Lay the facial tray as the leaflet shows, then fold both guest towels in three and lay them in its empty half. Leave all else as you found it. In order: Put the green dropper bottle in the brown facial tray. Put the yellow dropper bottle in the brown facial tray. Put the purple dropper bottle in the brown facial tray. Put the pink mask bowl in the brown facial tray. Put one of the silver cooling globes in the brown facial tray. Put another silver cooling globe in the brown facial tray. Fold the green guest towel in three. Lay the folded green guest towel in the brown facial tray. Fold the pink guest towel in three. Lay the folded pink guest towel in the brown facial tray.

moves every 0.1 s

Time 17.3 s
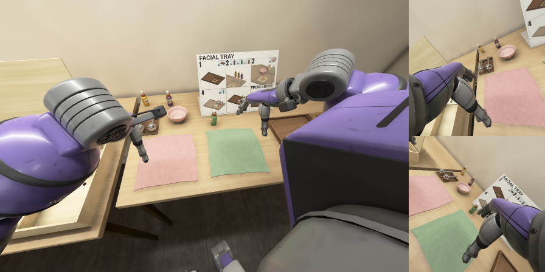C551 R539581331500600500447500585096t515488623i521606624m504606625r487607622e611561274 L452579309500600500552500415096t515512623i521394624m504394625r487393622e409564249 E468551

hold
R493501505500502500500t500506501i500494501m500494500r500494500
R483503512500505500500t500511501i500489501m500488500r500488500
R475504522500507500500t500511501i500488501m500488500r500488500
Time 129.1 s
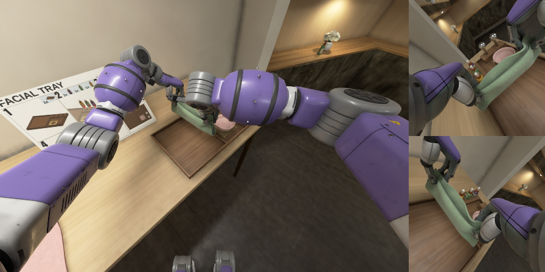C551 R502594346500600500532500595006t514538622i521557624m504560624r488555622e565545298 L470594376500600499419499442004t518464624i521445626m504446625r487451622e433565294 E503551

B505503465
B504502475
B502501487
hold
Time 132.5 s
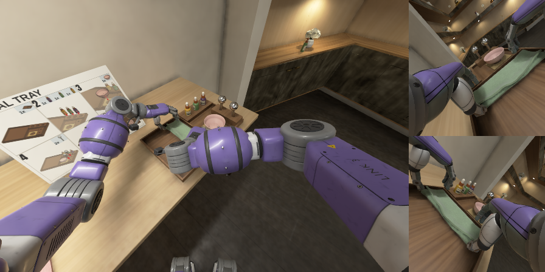C551 R493614335509596527531471591058t515510624i521583625m504583625r487584622e555561294 L459614365523596517422529444058t515490624i521417625m504417625r488417621e422587273 E503551

hold
R500499500
hold
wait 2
L501500500
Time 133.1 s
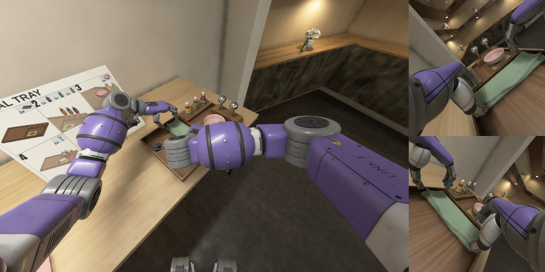C551 R493612334509596525531473591058t515510624i521583625m504583625r487584622e555560295 L459612364521597515422526444058t515490624i521417625m504417625r488416622e422586274 E503551

L502500500
hold
hold
hold
R499490499496500501500 L498490498497500503500
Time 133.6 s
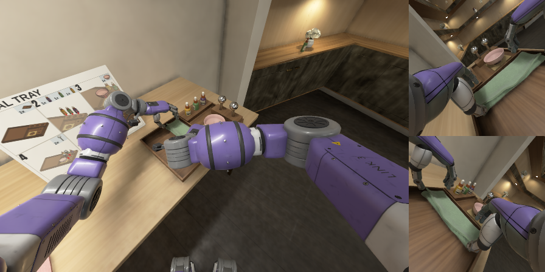C551 R493612334509596525531473591058t515510624i521583625m504583625r487584622e555560295 L460612364521597515422526444058t515490624i521417625m504417625r488416622e422586274 E503551

R499480496491499503500t500503500i500497500m500497500r500497500 L497479494494499507500t500496500i500503500m500503500r500503500
R504476489487495503500t500506500i500495500m500495500r500492500 L498474482492495510500t500494500i500506500m500505500r500505500
R511479482486490503500i500495500m500495500r500495500 L502478468491490510500m500505500r500505500
R522491476489484502500t500505500i500495500m500495500r500495500e543489494 L506490456493484507500t500495500i500505500m500505500r500505500
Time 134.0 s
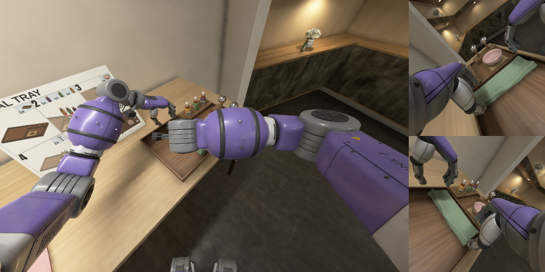C551 R494603329503600509524490597049t515515624i521579625m504579625r487578622e563556295 L459603356508600506424510436049t515485624i521422625m504421625r488421622e417584274 E503551

R531507473493479501500t500504500i500495500m500495500r500496500e553493486 L510505449495481503500i500505500m500505500r500505500
R533515473495477501500t500504500i500496500e555496479 L512512447497480502500t500497500m500504500
R532515474496478500500t500501500i500499500m499500500 L511514447497479502500t500499500i500501500m500501500
R526512479497483500500t500505500i500497500m500499500 L511513448497479501500t501494500i500502500m500501500e506521457
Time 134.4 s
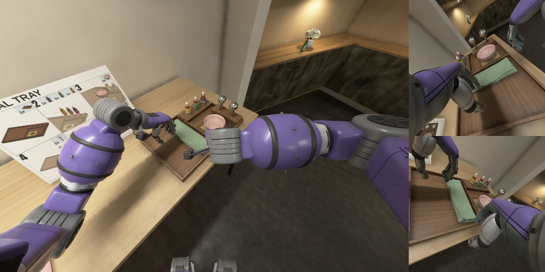C551 R508608317501600502492498600041t515519624i521574625m504574625r487574622e585553287 L462607334502600503447503415040t515481624i521426625m504426625r488425622e415593256 E503551

R517509485498489500500t500501500i499500500 L510512451497481501500t500501500i500499500e510519460
R508505493498494500500t500505500i500497500m500498500 L507509463498485501500t500497500i500502500m500502500
R503502499499498500500t500499500i500501500m500499500 L505506475498490501500t500501500i500500501m500501500
Rt500499500 L503504487499495501500
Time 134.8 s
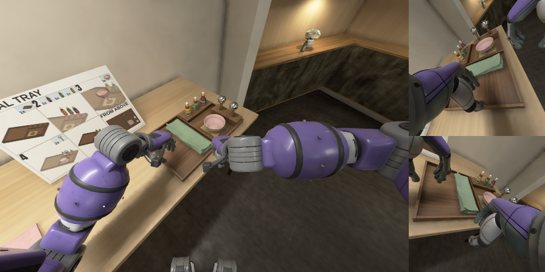C551 R512610313501600500481500598036t515522624i521572625m504573625r487574622e592552283 L466610317501600500468501405037t515479624i521427625m504427625r488426622e418599242 E503551

R500500500i500501500 Lm500499500
Li500500499
hold
hold
hold
